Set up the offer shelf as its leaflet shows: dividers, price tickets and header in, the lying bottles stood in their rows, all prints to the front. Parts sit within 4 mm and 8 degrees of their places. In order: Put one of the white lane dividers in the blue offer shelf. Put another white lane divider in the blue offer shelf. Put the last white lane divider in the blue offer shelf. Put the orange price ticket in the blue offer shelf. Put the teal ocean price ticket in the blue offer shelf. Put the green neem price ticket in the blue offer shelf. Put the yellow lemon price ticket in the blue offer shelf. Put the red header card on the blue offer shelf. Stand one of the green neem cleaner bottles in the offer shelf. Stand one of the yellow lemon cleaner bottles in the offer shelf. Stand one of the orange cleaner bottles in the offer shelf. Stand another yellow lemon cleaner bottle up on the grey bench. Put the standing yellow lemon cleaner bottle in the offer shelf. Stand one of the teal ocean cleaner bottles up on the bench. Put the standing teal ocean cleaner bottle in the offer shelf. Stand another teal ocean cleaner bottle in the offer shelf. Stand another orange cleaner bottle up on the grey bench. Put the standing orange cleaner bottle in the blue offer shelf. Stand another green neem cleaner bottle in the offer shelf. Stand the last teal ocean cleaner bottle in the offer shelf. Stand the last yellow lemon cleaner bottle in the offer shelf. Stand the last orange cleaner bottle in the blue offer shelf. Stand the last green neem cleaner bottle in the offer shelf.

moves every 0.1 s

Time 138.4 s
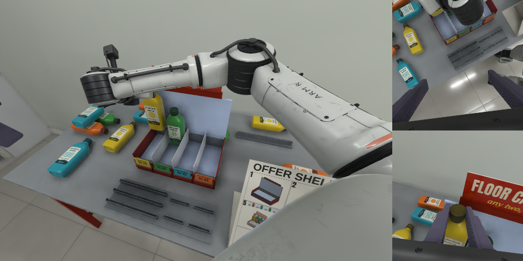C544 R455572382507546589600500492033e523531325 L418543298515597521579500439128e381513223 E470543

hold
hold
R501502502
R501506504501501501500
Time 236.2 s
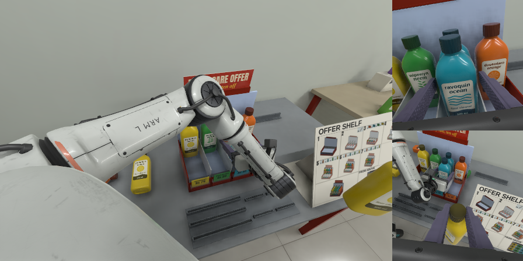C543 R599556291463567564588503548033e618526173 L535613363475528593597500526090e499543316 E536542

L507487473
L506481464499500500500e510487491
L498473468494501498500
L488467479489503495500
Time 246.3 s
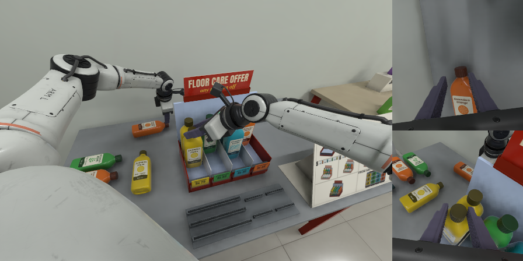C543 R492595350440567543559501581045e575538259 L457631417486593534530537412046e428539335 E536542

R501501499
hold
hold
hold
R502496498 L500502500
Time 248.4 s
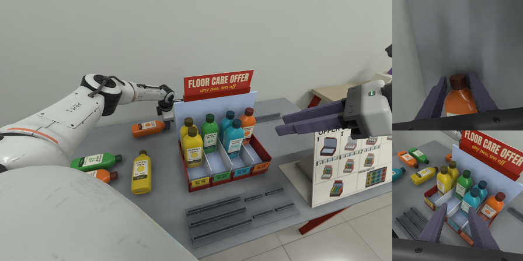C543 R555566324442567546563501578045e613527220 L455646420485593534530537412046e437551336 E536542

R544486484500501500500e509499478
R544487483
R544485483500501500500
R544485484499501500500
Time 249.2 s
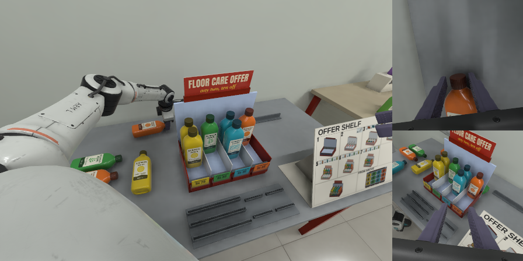C543 R593553310443567547565502576045e618527205 L455646420485593534530537412046e437551336 E536542

R535489488500501500500e499494497
R524492492
R514495495
R506498498
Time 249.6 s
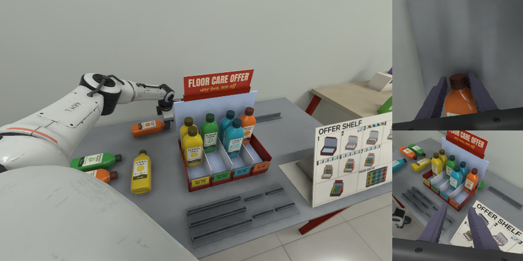C543 R605548306443567548565502576045e618525205 L455646420485593534530537412046e437550336 E536542

hold
hold
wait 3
R500501501
hold
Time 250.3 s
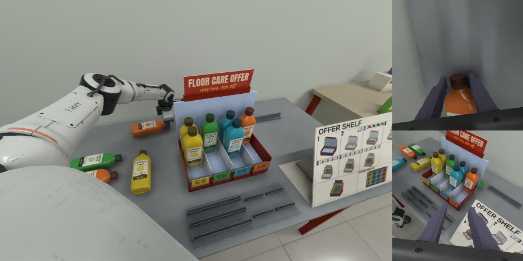C543 R605549306443567548565502576045e618525205 L455646420485593534530537412046e437550336 E536542

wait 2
L501501500
L501503500500500500460
L501503500500500500460
L501501500500500500460
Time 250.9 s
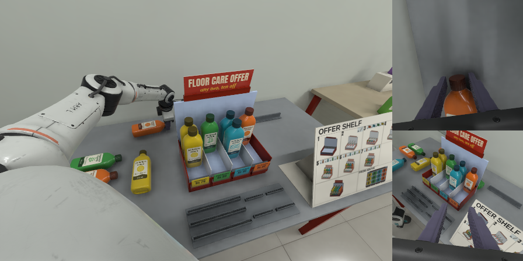C543 R605549306443567548565502576045e618525205 L455646420485593534530537412042e437551336 E536542

L500500500500500500460
L500500500500500500490
L500500500500500500490
L500500500500500500490
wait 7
L500497500500500499500
L499493500501500496500
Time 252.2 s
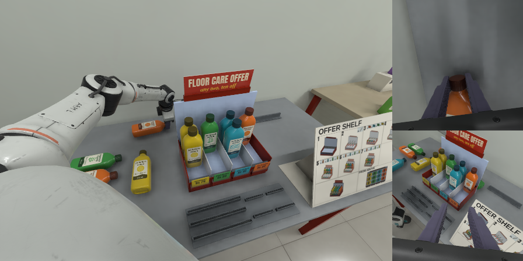C543 R605549306443567548565502576045e618525205 L455646420485593534530537412032e437551336 E536542

L498486500503500492500
L497481500504499489500
L494477502504498487500e466484493
L493476505505496486500
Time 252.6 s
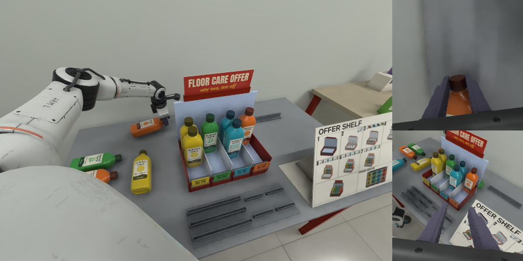C543 R605549306443567548565502576045e618525205 L454639421499592539537536415032e424545334 E536542

L491476508506493487500
L490478510505491488500
L488480511505490489500
L486480510506489490500
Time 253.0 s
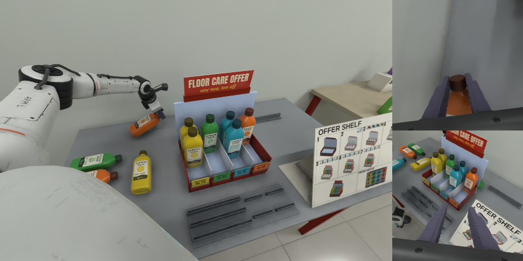C543 R605549306443567547565502576045e618525205 L450630425512587547555534423032e413543329 E536542

L486481510506488491500
L485483510506488492500
L485484509506487493500
L485485508506487494500
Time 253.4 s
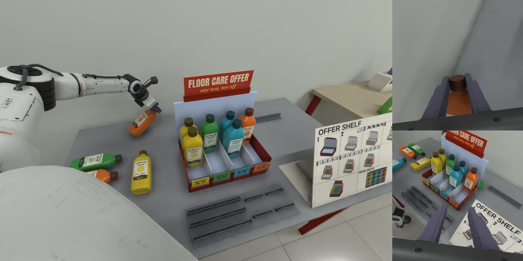C543 R605549306443567547565502576045e618525205 L443623429514580558573532439032e405542325 E536542

L484486507506487494500
L483486505506487495500
L484487503506487495500
L485487502506486495500
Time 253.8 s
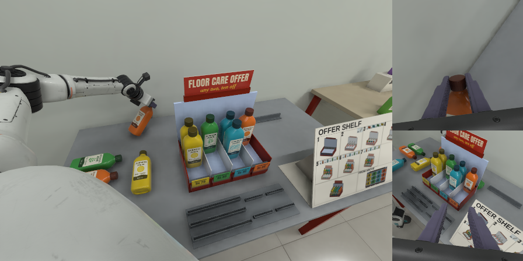C543 R605549306443567547565502576045e618525205 L436618432509573568586529458032e400541322 E536542

L484488501506486495500
L485489499507486496500
L485490497508486496500
L486489496508486496500
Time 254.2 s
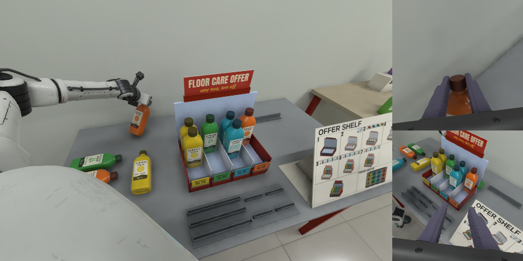C543 R605549306443567547565502576045e618525205 L430613432499564577595525480032e396542319 E536542

L486490494507487497500
L488490493508487497500
L488491491509486498500
L490491490509486498500
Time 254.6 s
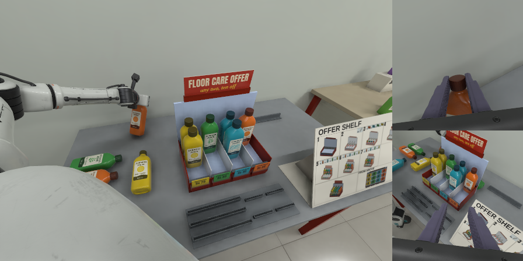C543 R605549306443567547565502576045e618525205 L424610429486553583598522503032e394543317 E536542

L491492489509487498500
L492492488509487498500
L494493487510487499500
L496493486511487500500
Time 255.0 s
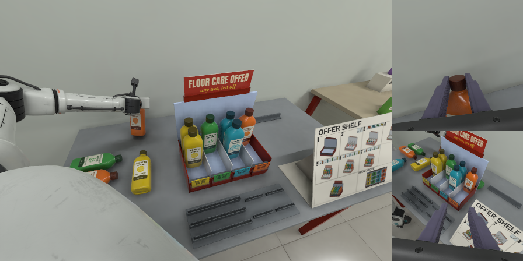C543 R605549306443567547565502576045e618525205 L420606424470541586595517525032e394544317 E536542

L497494484511488500500e510502509
L498495482511488500500
L500496481512489501500
L501497480512490501500
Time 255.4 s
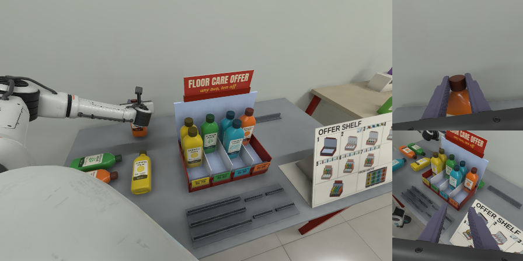C543 R605549306443567547565502576045e618525205 L420604417455525586589511544032e399546321 E536542

L503499480512492501500
L504500481512493502500
L504501483510495502500
L503501487508498501500
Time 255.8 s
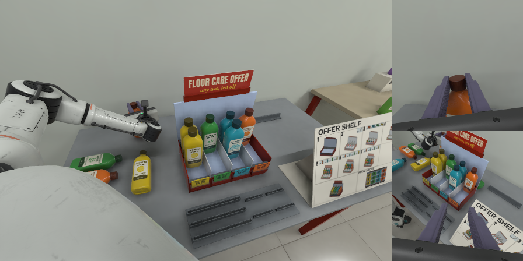C543 R605549306443567548565502576045e618525205 L421603409446508584584504554032e405550325 E536542

L502502491505499501500
L501502494503499501500
hold
hold
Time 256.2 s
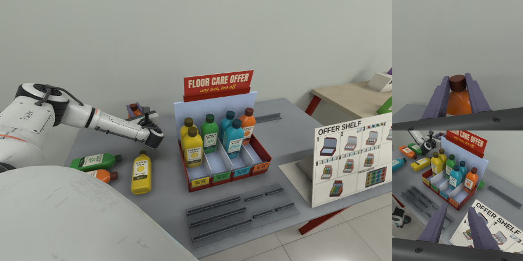C543 R605549306443567548565502576045e618525205 L422603406445503583583501555032e407552326 E536542

hold
L500503500499500500500
L500504500498500499500
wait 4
L501506500499501499526
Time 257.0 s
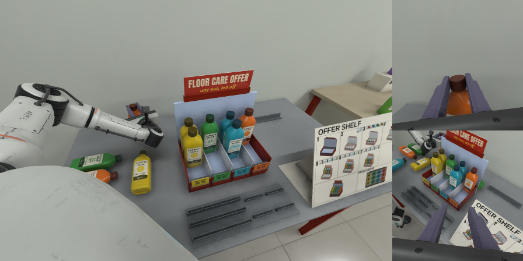C543 R605549306443567548565502576045e618525205 L421603406445503583583501555032e407552326 E536542

hold
R500500501
hold
hold
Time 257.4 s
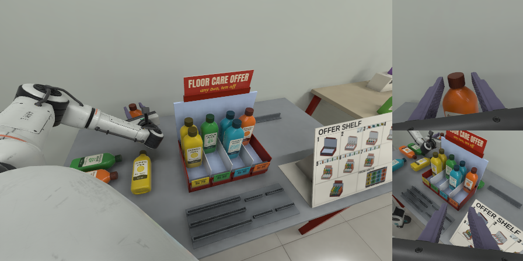C543 R605549306443567547565502576045e618525205 L422604406445504584584501555058e407552325 E536542

hold
hold
hold
L501500500499501499500
L501500499497502498500
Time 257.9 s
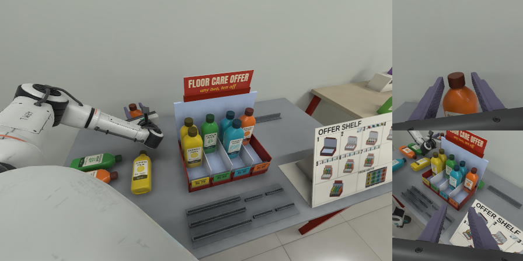C543 R605549306443567548565502576045e618525205 L422605406446505584584500554058e406552325 E536542

L500499499494504496500
L499499498491507494500
L499500498489509494500
L501500498488510494500
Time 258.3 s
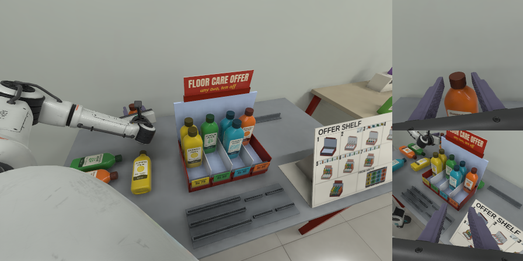C543 R605549306443567548565502576045e618525205 L422604405455520587589500546058e397547320 E536542

L502500499487510494500
L501500499486511494500
L501500498486511495500
L501500498486511496500
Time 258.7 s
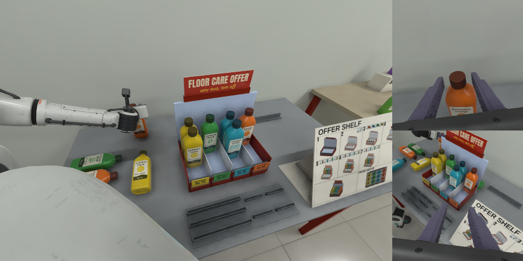C543 R605549306443567548565502576045e618525205 L422604404471541587595501531058e386543309 E536542

L500500499486511496500
L500500500486511496500
L500500500486510497500e490502484
L500500500485510498500
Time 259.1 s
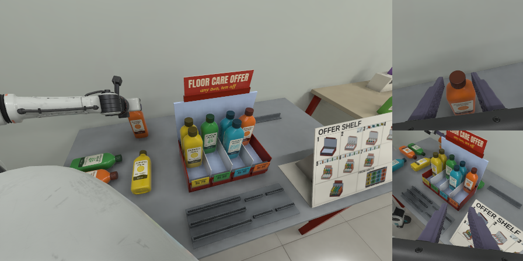C543 R605549306443567548565502576045e618525205 L423604404487560579599500516058e380541300 E536542

L500500500485511499500
L500500500485511499500
L501501500485511499500
L501501500485511500500
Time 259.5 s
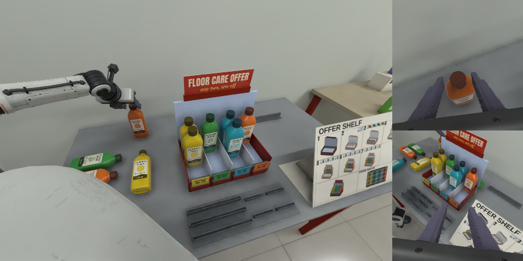C543 R605548306443567548565502576045e618525205 L423604404500576565600500500058e379541299 E536542

L501502500486511501500
L501502500486511502500
L501502500485511502500
L500502500485510503500
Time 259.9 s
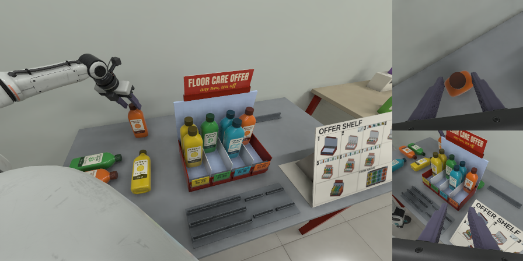C543 R605548306443567548565502576045e618525205 L423604404508588546599500483058e384540306 E536542

L500503500486510504500
L500503500486511504500e521495524
L501502500488509503500
L501501500491507503500
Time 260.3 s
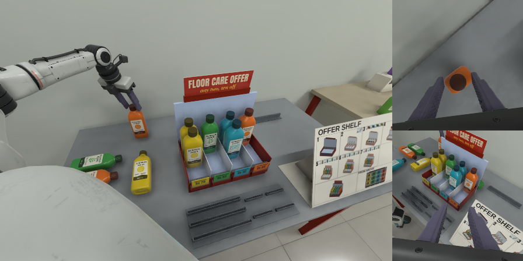C543 R605549306443567548566502576045e618525205 L423606404509596526595500468058e392540316 E536542

L500502499494504503500
L500501500497502502500
L499500500499501501500
hold
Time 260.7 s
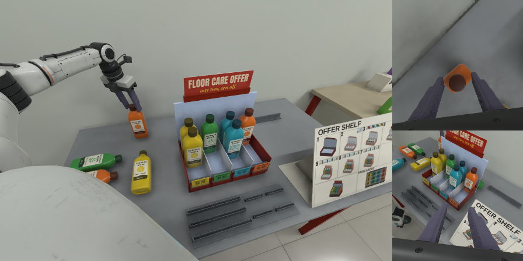C543 R605549306443567548566502576045e618525205 L423607404507598519593500464058e396540319 E536542

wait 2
L500500500500500500460
L500500500500500500460
L500500500500500500460
hold
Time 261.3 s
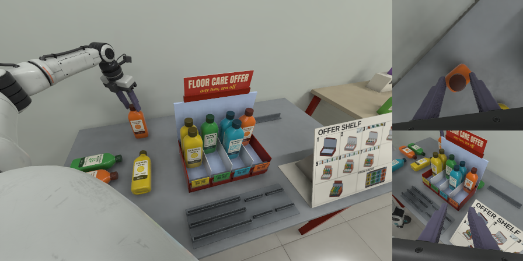C543 R605549306443567548565502576045e618525205 L423607404507598519593500464040e396540319 E536542

L500501500500500500460
L500501500500500500467
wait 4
L500495500500501500500
L500488500500503500500
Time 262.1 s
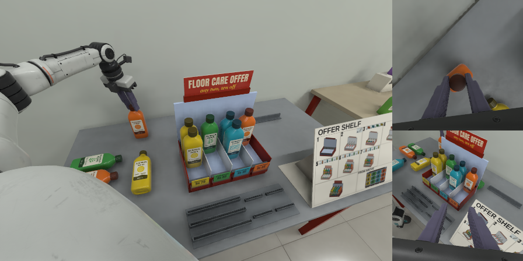C543 R605549306443567547565502576045e618525205 L423607404507598519593500463032e396540319 E536542

L502474499500506500500
L505463495500508500500
L512457484501510500500
L518460473501511499500
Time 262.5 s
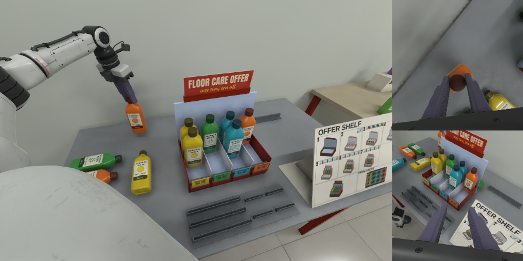C543 R605549306443567547565502576045e618525205 L425593400509598518588501453032e395538318 E536542

L523468464500511499500
L527474460500510499500
L530477458500509499500
L530479458500509499500
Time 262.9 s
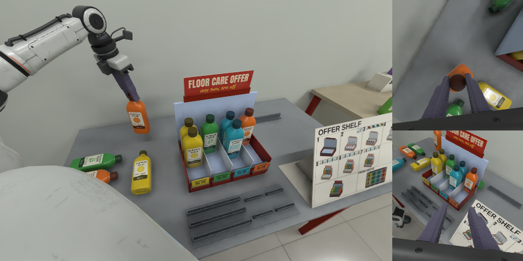C543 R605549306443567547565502576045e618525205 L437581384512598517580501440032e389538312 E536542

L529482457499508500500
L528486455499507500500
L528489454499506499500
L528490454500505499500
